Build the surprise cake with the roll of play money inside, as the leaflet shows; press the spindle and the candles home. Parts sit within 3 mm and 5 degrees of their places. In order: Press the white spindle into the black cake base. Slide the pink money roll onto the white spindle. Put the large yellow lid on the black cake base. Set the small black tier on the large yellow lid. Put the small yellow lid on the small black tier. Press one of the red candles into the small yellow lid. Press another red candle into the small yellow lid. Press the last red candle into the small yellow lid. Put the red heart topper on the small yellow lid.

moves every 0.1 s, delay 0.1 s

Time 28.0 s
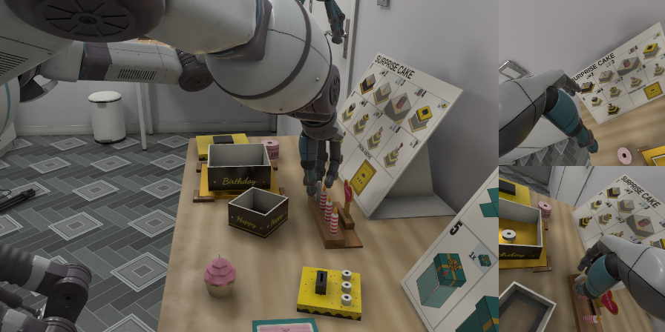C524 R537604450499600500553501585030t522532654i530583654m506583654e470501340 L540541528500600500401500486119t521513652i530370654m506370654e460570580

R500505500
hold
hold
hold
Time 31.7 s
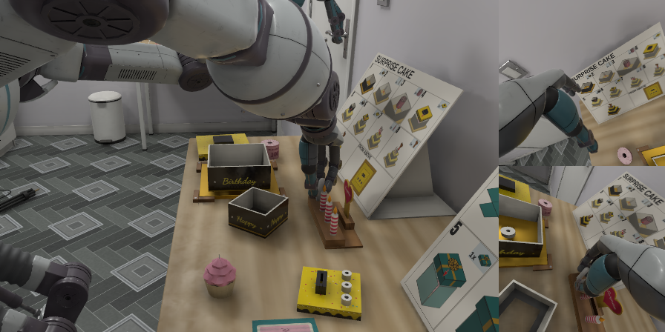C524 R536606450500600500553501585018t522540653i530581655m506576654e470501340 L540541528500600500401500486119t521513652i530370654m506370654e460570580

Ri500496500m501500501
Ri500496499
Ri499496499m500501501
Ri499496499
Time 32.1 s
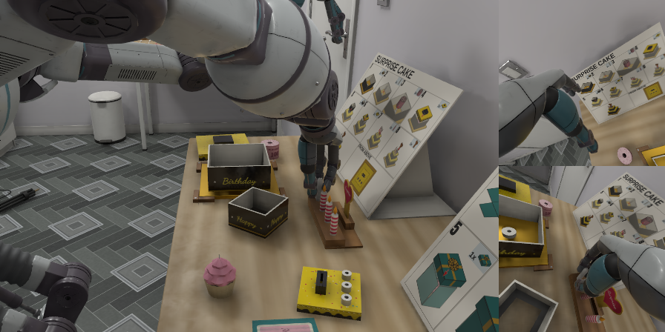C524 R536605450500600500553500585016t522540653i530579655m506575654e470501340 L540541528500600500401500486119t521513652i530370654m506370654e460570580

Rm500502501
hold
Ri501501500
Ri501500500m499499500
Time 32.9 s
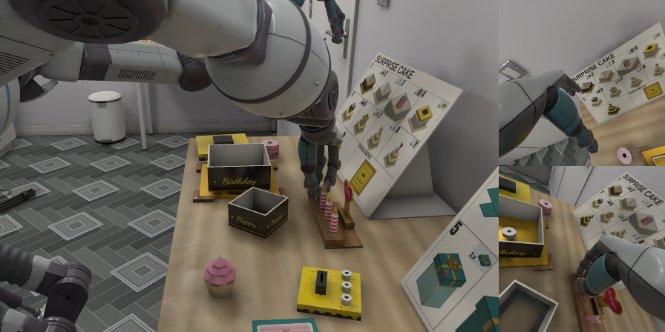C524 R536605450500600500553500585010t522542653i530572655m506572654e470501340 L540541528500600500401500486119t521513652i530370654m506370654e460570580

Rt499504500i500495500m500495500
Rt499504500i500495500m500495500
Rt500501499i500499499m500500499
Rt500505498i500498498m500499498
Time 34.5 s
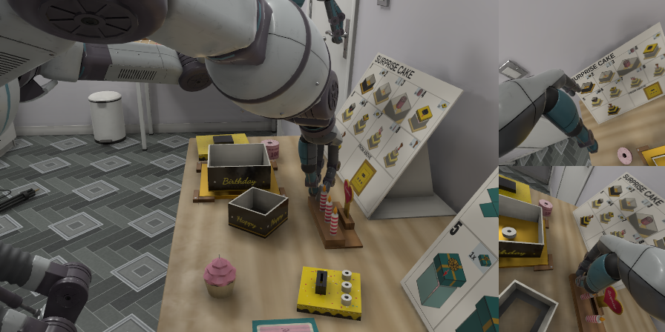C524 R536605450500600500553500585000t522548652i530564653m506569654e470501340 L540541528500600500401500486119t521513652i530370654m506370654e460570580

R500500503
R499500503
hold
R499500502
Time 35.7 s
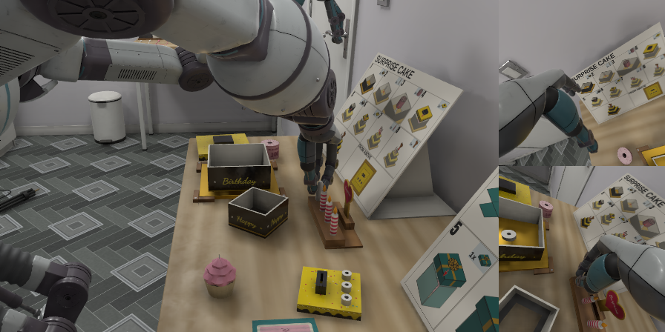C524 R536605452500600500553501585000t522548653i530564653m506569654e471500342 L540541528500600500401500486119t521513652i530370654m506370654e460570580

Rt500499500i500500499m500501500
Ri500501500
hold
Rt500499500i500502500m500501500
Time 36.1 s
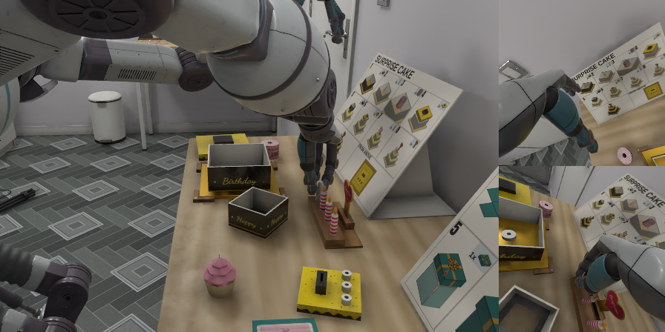C524 R536605452500600500553501585000t522546653i530565653m506570654e471500342 L540541528500600500401500486119t521513652i530370654m506370654e460570580

Rt500498500i500502500m500502500
Rt500494500i500507500m500506500
Rt500490500i500512501m500509500
Rt499490500i500513501m500509500
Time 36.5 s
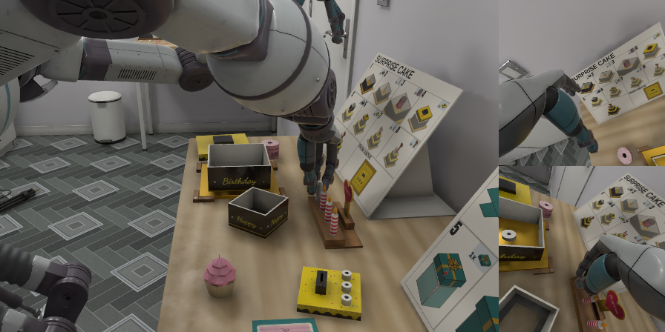C524 R536605452500600500553500585006t522544653i530568653m506573654e471500342 L540541528500600500401500486119t521513652i530370654m506370654e460570580

Ri500509501m500506500
hold
hold
Ri500501500
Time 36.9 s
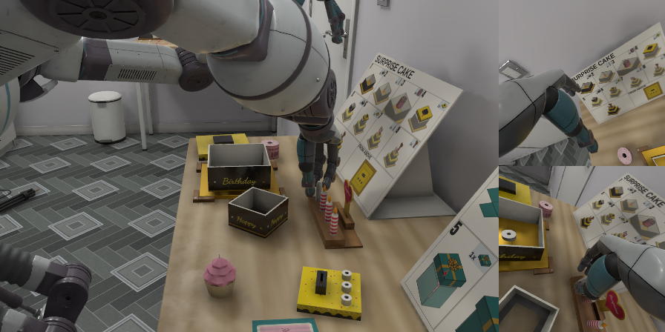C524 R536605452500600500553500585027t521534653i530581654m506582654e471500342 L540541528500600500401500486119t521513652i530370654m506370654e460570580

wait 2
R499498500
R499495500
R500489500
R500485500
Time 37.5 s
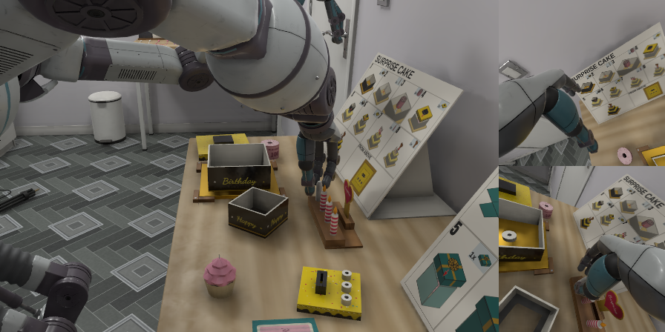C524 R536604452500600500553501585027t521534653i530582654m506582654e471500342 L540541528500600500401500486119t521513652i530370654m506370654e460570580

R501481500
R502480498
R504482495
R505486494
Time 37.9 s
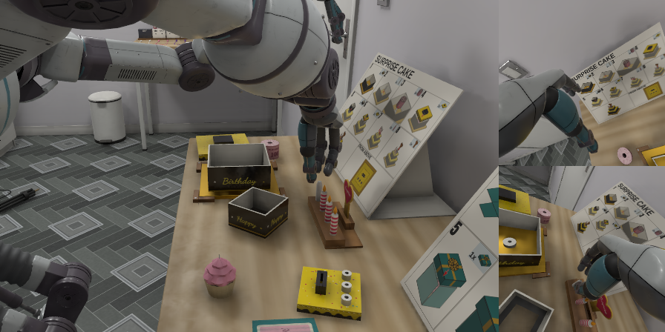C524 R536596452500600500553500585027t521534653i530582654m506582654e469498340 L540541528500600500401500486119t521513652i530370654m506370654e460570580

R505490495
R504494496
hold
hold
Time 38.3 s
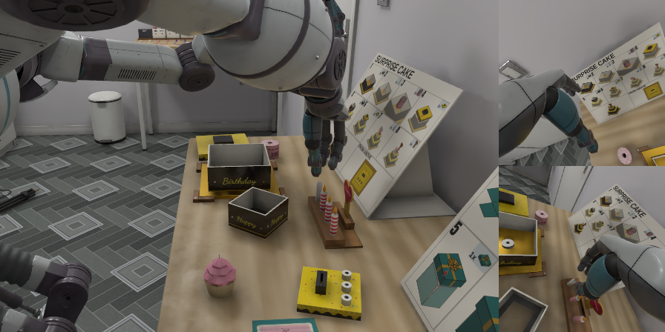C524 R538592450500600500553500585027t521534653i530582654m506582654e467498338 L540541528500600500401500486119t521513652i530370654m506370654e460570580

hold
Rt500498501i500503501
Rt499489502i498514503m500492495
Rt500476503i495528503m501475471
Rt501463500i494539498m502473452
Rt501465497i494528496m502485452
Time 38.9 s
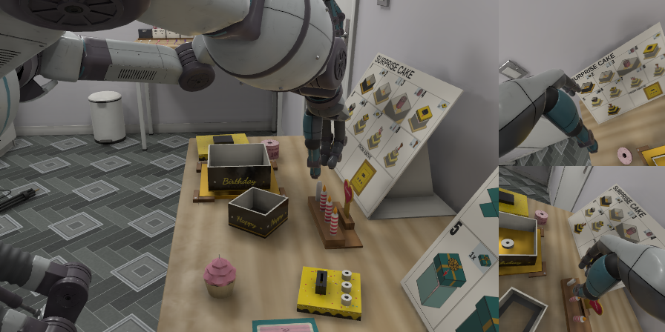C524 R538592450500600500553500585041t521522655i528598658m506569643e467498338 L540541528500600500401500486119t521513652i530370654m506370654e460570580

Rt500477496i496517496m501498471
Ri498507498m500501488
hold
hold
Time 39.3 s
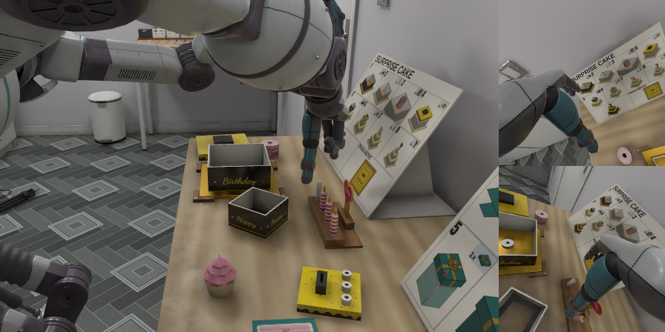C524 R538592450500600500553500585084t521487652i522629653m508554594e467498338 L540541528500600500401500486119t521513652i530370654m506370654e460570580

Rt500503501i500497501m500500499
Rt500507502i500494502
R500501500t500510501i500491501
Rt500511500i500490500
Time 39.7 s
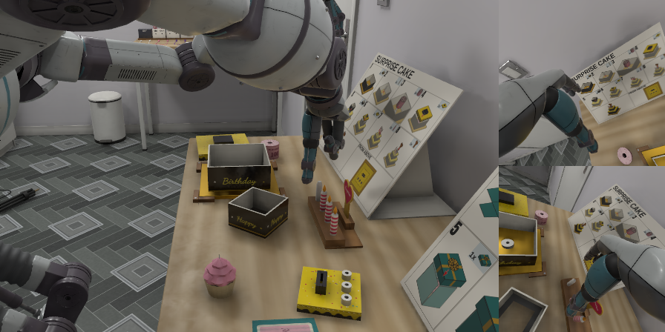C524 R538592450500600500553500585078t521491653i522624654m508554593e467498338 L540541528500600500401500486119t521513652i530370654m506370654e460570580

Rt500510500i500491500
Rt500509500i500491500
Rt500510500i500490500
Rt500511500i500490500
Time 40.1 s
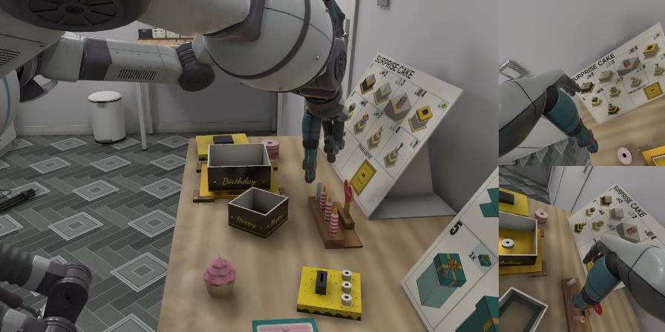C524 R538593450500600500553501585057t521505654i522611655m508554593e467498338 L540541528500600500401500486119t521513652i530370654m506370654e460570580

Rt500510500i500490500
Rt500509500i500490500
Rt500509500i500489500
Rt500509500i500489500
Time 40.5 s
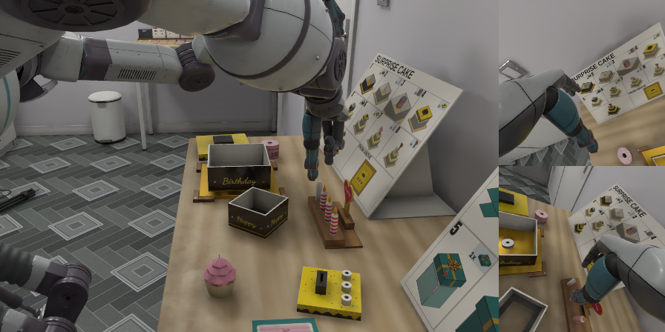C524 R538593450500600500553500585038t521517654i522597655m508554593e467498338 L540541528500600500401500486119t521513652i530370654m506370654e460570580

Rt500509500i501489500
Rt500510500i501489500
Rt500510500i500495500
Rt500500499
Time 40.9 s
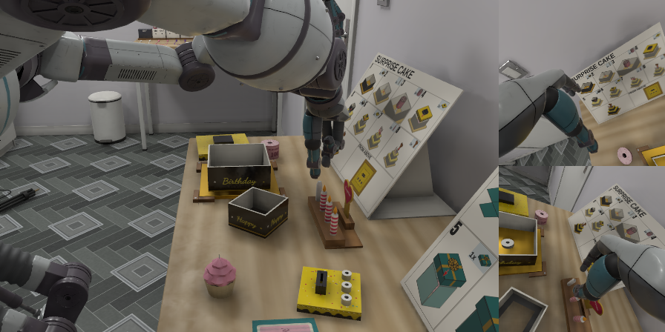C524 R538593450500600500553500585019t521529654i523584655m508554593e467498338 L540541528500600500401500486119t521513652i530370654m506370654e460570580

Rt500503499i500494499m500500499
Rt500501500i500498500m501500500
Rt500504500
Rt500501500i500499500
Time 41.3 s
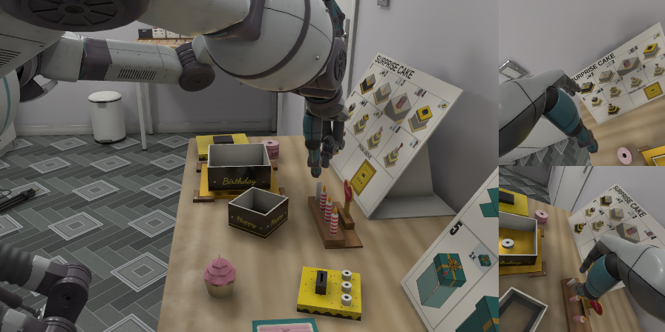C524 R538593450500600500553500585015t521532653i523581655m509554592e467498338 L540541528500600500401500486119t521513652i530370654m506370654e460570580

Rt500504499i501495499m500500498
R500502500t500499500i500501500m499500500
R500504500t500501500
R500505500
R500504500
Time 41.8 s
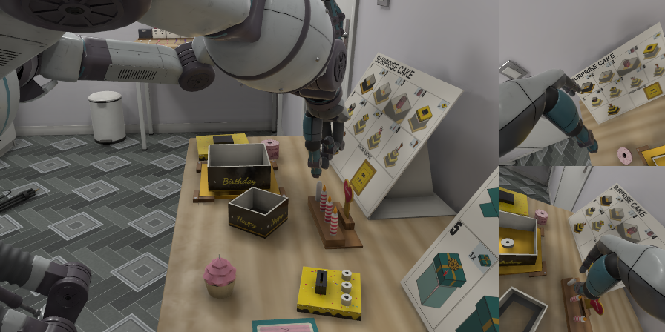C524 R538593450500600500553501585013t522534653i523580655m508554592e467498338 L540541528500600500401500486119t521513652i530370654m506370654e460570580

R500504500
R500504500
R500504500
R500504500
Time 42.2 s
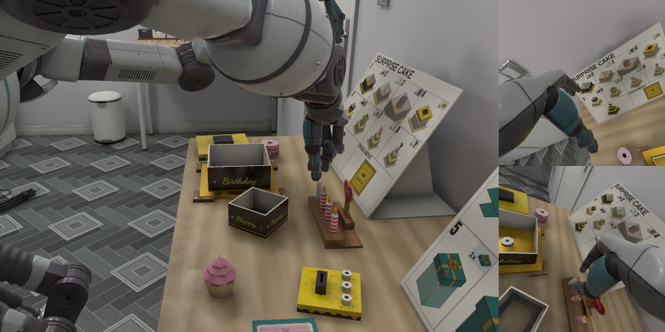C524 R538595450500600500553500585012t522535653i523581655m508554593e468499338 L540541528500600500401500486119t521513652i530370654m506370654e460570580

R500505500
R500505500
R499505500
R499504500
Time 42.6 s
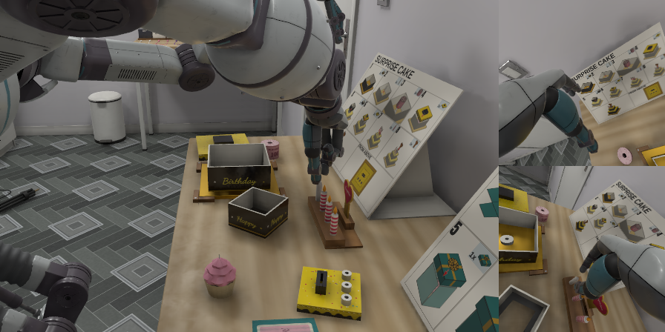C524 R538597450500600500553501585012t522535653i523581655m508554593e468499339 L540541528500600500401500486119t521513652i530370654m506370654e460570580

R500504500
R500504500
R500505500
R500505500
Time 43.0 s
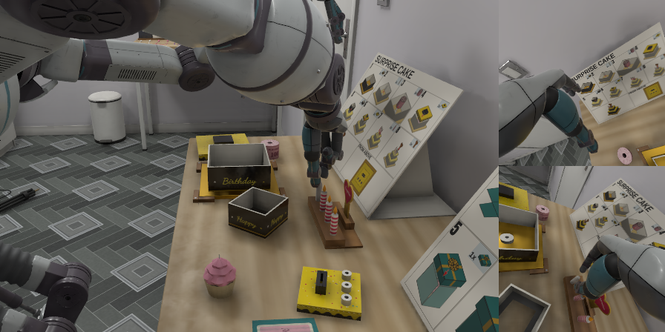C524 R538599450500600500553501585012t522535653i523581655m508554593e469500339 L540541528500600500401500486119t521513652i530370654m506370654e460570580

R500504500
R500504500
R500504500
R500505500
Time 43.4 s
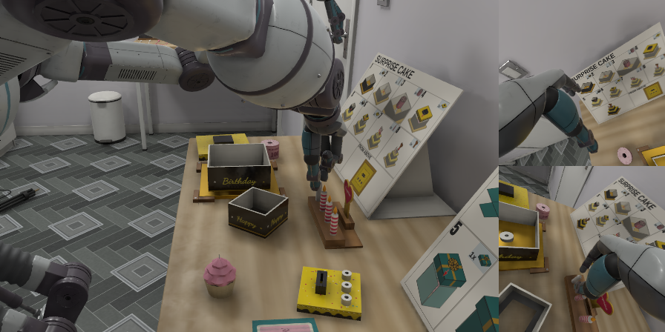C524 R538601450499600500553501585012t522535653i523581655m508554593e469500339 L540541528500600500401500486119t521513652i530370654m506370654e460570580

R500505500
R500505500
R500504500
R500504500
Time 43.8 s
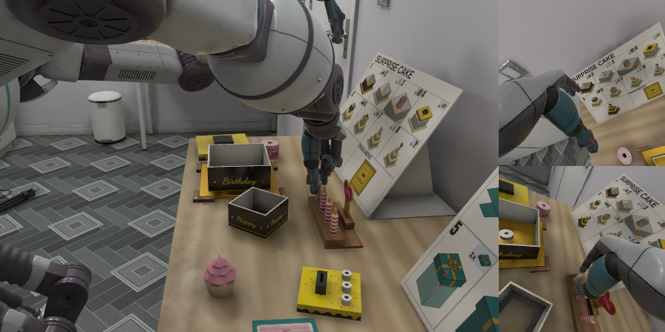C524 R538603450500600500553501585012t522535653i523581655m508554593e470501340 L540541528500600500401500486119t521513652i530370654m506370654e460570580

R500504500
R500504500
R500504500
R500503500
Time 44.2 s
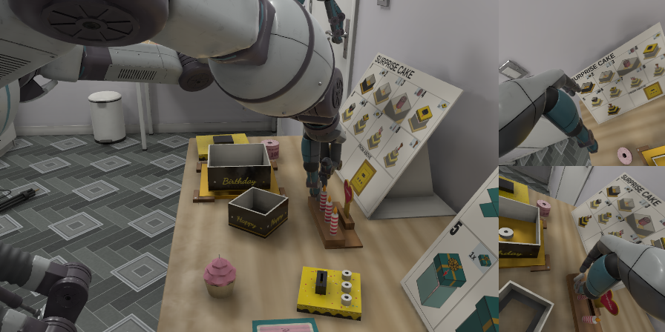C524 R538604450500600500553500585012t522535653i523581655m508554593e470501340 L540541528500600500401500486119t521513652i530370654m506370654e460570580

R500502500
hold
hold
hold
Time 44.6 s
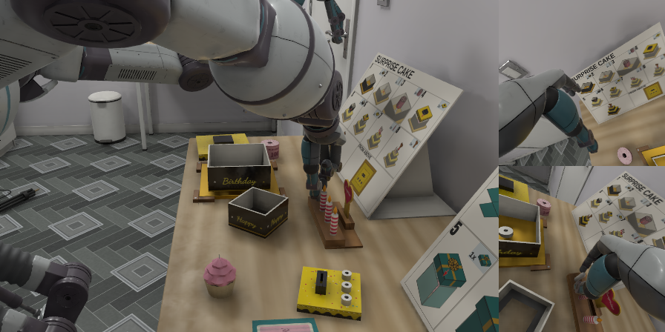C524 R538605450500600500553500585012t522535653i523581655m508554593e471502340 L540541528500600500401500486119t521513652i530370654m506370654e460570580

Rt500502500i500497500
Rt500504500i501496500
R500500501i501495500
Rt499503500i500495500
Rt500503500i500496500
Rt500503500i500495500
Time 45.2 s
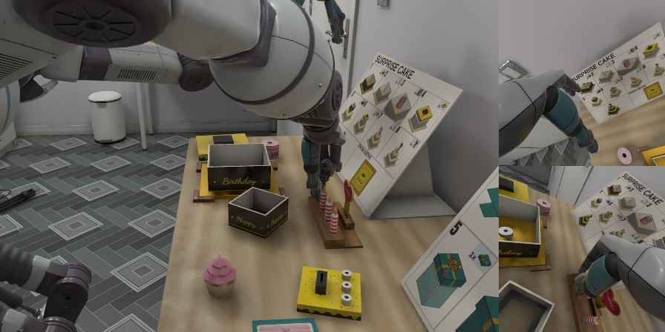C524 R538605450500600500553500585006t522539653i524576655m508554593e471502341 L540541528500600500401500486119t521513652i530370654m506370654e460570580

Rt500503500i501495500
Rt500503500i501495500
Rt500499500i500499500
Rt501505499i501494498m500500499
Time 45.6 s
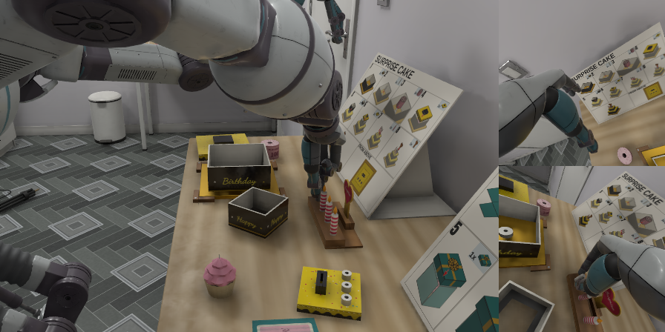C524 R538605450500600500553500585001t522541653i524571655m508554593e471502341 L540541528500600500401500486119t521513652i530370654m506370654e460570580

Rt501512496i502488495m500499496
Rt501516495i502485494
Rm501500496
Rt502515496m501500496
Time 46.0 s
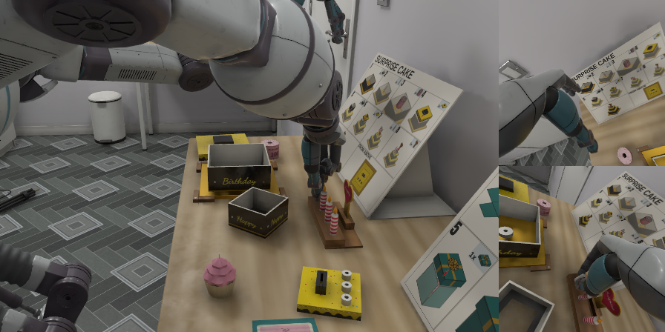C524 R538605450500600500553500585000t521543652i524570654m508554589e471502341 L540541528500600500401500486119t521513652i530370654m506370654e460570580

Rt503515496m500500496
R500499499m500500496
R500497499m500500496
R500495500
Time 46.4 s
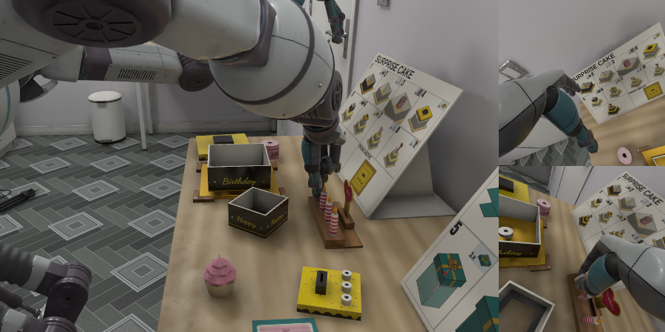C524 R538605450500600500553500585000t520543653i524570654m509554584e471502340 L540541528500600500401500486119t521513652i530370654m506370654e460570580

R500493500t504514495m500500497
R500491500
R500490500m500501498
R500490500
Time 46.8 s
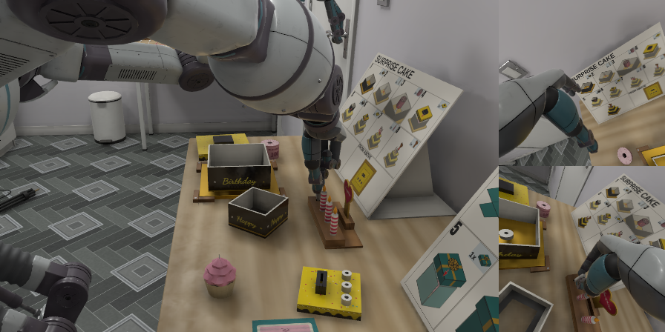C524 R538603450500600500553500585000t520543652i524570654m509554580e470501340 L540541528500600500401500486119t521513652i530370654m506370654e460570580

R500490501m500502499
R500485501
R500478500
R499472500
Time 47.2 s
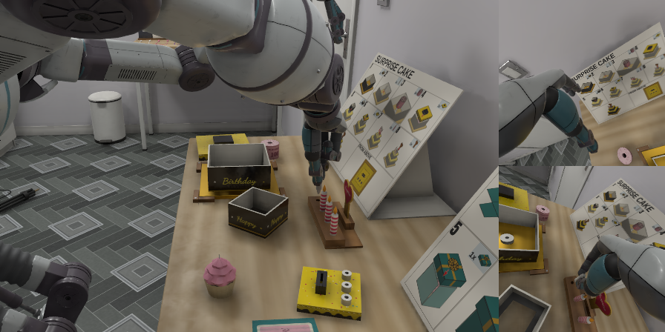C524 R538598450500600500553500585000t520543652i524570654m509556579e468499339 L540541528500600500401500486119t521513652i530370654m506370654e460570580

R497471502
R493476506500499500500
R487483510
R481490515500499500500t505514496
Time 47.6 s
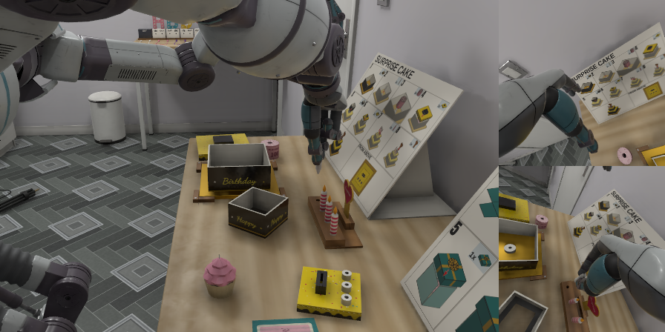C524 R536586451500600500553500585000t520543652i524570654m509556579e465496338 L540541528500600500401500486119t521513652i530370654m506370654e460570580

R477496519500498500500
R475498521
R474499521500499501500e502493508
R473499521500498501500e504501504
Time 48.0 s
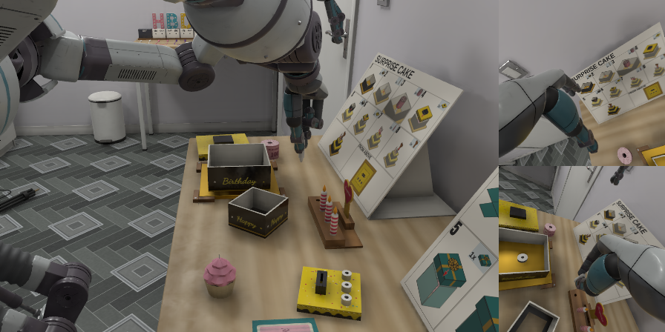C524 R527584458500600500551500586000t521543652i524570654m509556579e465490341 L540541528500600500401500486119t521513652i530370654m506370654e460570580

R473500520e505505502
R474500520500498500500e506506503
R474499521e506503505
R474499521501498500500e507506505
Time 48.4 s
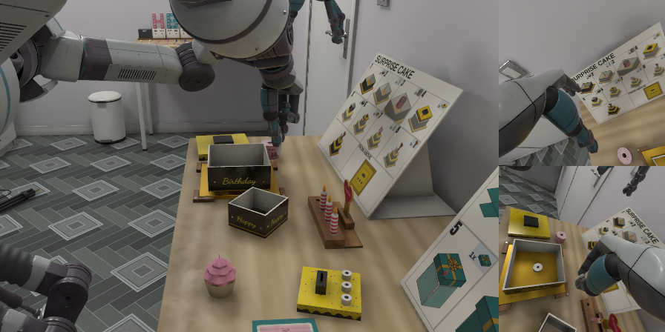C524 R516583467500600499549501587000t521543652i524570654m509556579e467491343 L540541528500600500401500486119t521513652i530370654m506370654e460570580

R473499521e508507506
R473500520e508505508
R474499520500498500500e510508509
R475502519e510507510
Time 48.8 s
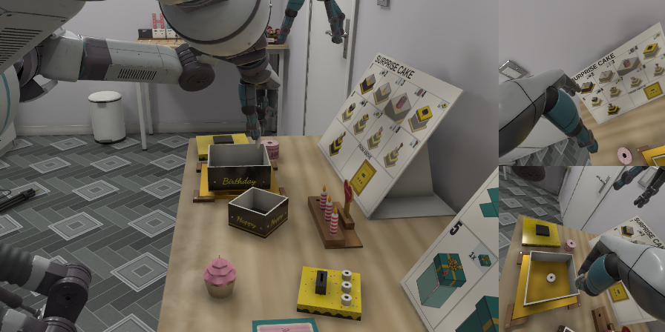C524 R505583476500600500547500588000t521543652i524570654m509556579e470493346 L540541528500600500401500486119t521513652i530370654m506370654e460570580

R478505517e509504511
R485510512501499501500e510511507
R491515507e512522503
R497514503e509519500
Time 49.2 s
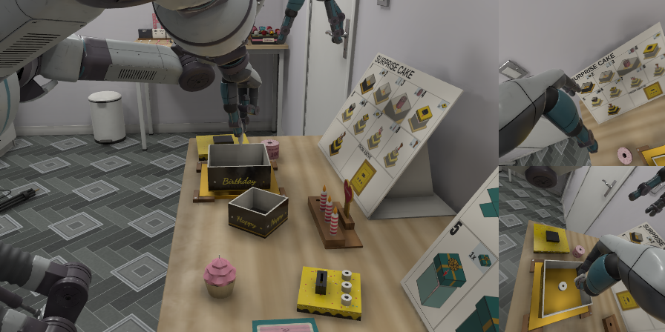C524 R496585483500600500546500589000t521543652i524570654m509556579e474496350 L540541528500600500401500486119t521513652i530370654m506370654e460569580

R499511501500500500500e505510501
Re502503501
R499501500
hold
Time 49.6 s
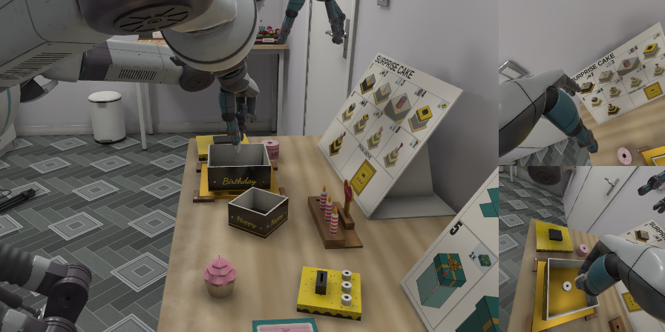C524 R495589484499600500545500589000t521543652i524570654m509556579e477501350 L540541528500600500401500486119t521513652i530370654m506370654e460569580

Rt505515495
hold
hold
R500501500
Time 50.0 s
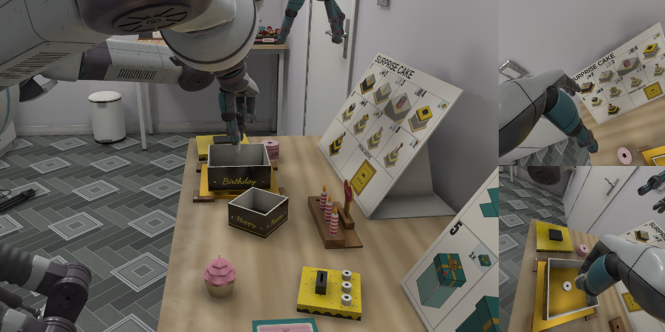C524 R495589484499600500545500589000t522543652i524570654m509556579e477501350 L540541528500600500401500486119t521513652i530370654m506370654e459570580

R500503500
R501507500
R501510500
R500513500
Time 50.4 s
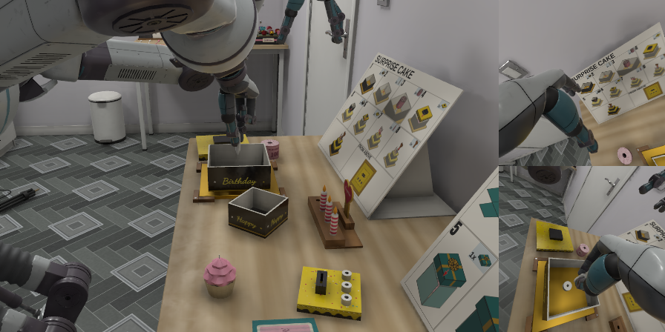C524 R495591484500600500545500589000t522543652i524570654m509556579e477502350 L540541528500600500401500486119t521513652i530370654m506370654e459569580

R500514501
R500515500
R500515500
R499514500
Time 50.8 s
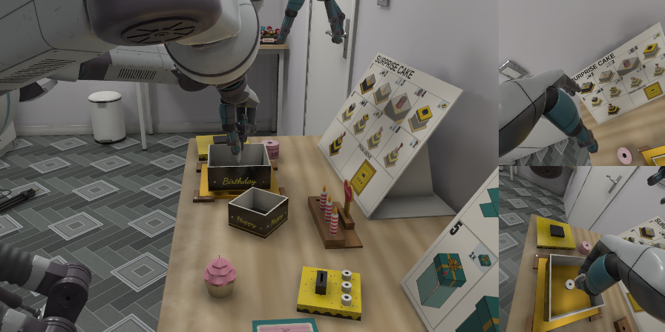C524 R495596484500600500545500589000t522543652i524570654m509556579e479504351 L540541528500600500401500486119t521513652i530370654m506370654e460569580

R500511500
R500508500500500499500
R500505500e502507499
hold
